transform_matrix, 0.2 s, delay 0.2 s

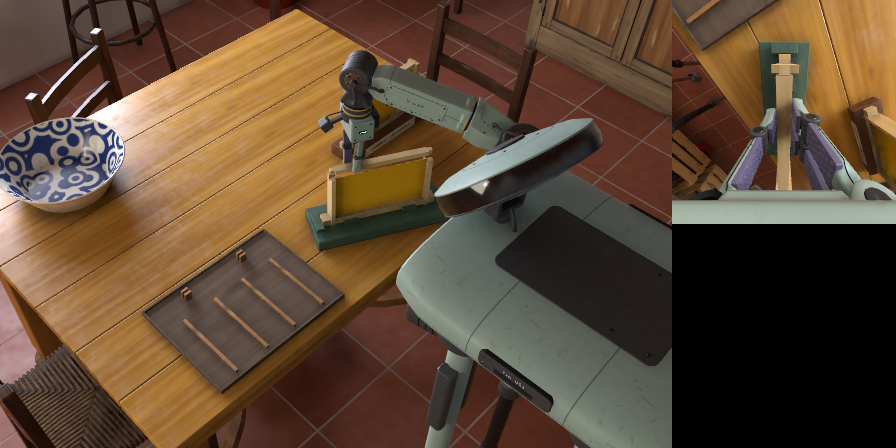R 640 -197 213, 0 1 -100, 88 -47 0, 17. Camera -221 766 1406, 47 -49 -74, -72 -70 1
matrix: 0.469 0.883 0.001 0.640 0.883 -0.469 0.006 -0.197 0.006 -0.002 -1.000 0.213; gripper: 0.017

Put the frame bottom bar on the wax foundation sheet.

matrix: 0.468 0.884 0.003 0.640 0.884 -0.468 0.002 -0.198 0.004 0.002 -1.000 0.209; gripper: 0.000
